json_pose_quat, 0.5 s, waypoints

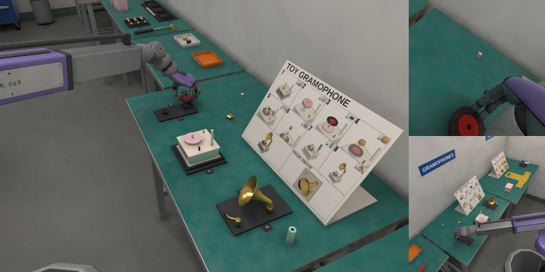R 760 351 40, 0 0 -100, 93 -35 0, 51, tips 16 13 122, 24 81 123, 6 78 123, -9 30 76, -18 32 68. Base. Camera 375 -658 692, 33 71 -62, 91 -42 -1
{"arm": {"position": [0.760, 0.351, 0.040], "rotation": [0.002, 0.823, 0.568, 0.001], "gripper": 0.051, "thumb": [0.016, 0.013, 0.122], "index": [0.024, 0.081, 0.123], "middle": [0.006, 0.078, 0.123], "ring": [-0.009, 0.030, 0.076], "little": [-0.018, 0.032, 0.068]}, "base": [0.000, 0.000, 0.000]}

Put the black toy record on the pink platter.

{"arm": {"position": [0.744, 0.319, 0.042], "gripper": 0.048, "thumb": [0.015, 0.015, 0.122], "index": [0.024, 0.079, 0.123], "middle": [0.006, 0.077, 0.123], "ring": [-0.009, 0.031, 0.076], "little": [-0.017, 0.032, 0.069]}}
